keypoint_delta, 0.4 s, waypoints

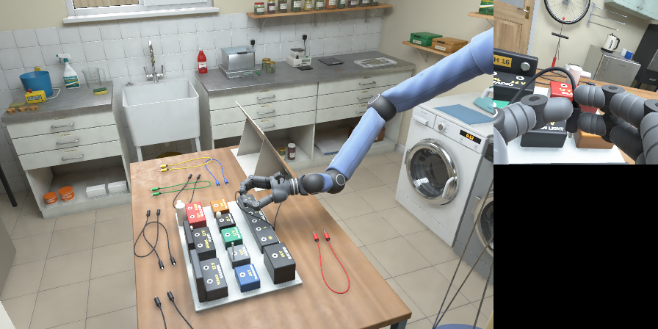R -46 740 1074, -99 12 -5, -8 -23 97, 2, tips 0 -15 158, 15 7 161, -15 12 161. Base. Camera 871, -2 50 87, 100 3 0

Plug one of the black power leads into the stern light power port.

R440507438502493576513502568t500512493i500489493m500488493 B500500500
